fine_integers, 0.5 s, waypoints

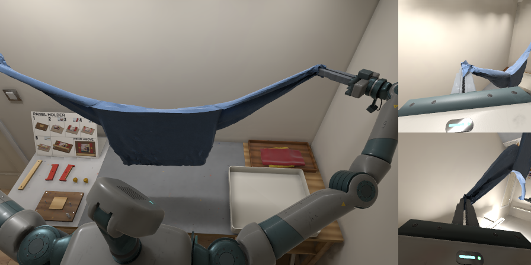R 705 -603 835, 72 68 -14, -68 73 0, 6. L 681 663 833, 79 -59 -14, -60 -80 0, 3. Base. Camera -176 -174 1349, 71 3 -70, 6 -100 2
70464,-60260,83517,-6413,16176,5557,645,68083,66252,83335,19970,-6691,17308,289,0,0,0

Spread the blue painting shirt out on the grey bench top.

70437,-60309,83570,-6380,16161,5551,613,68060,66282,83366,19963,-6670,17308,151,5,-15,-1
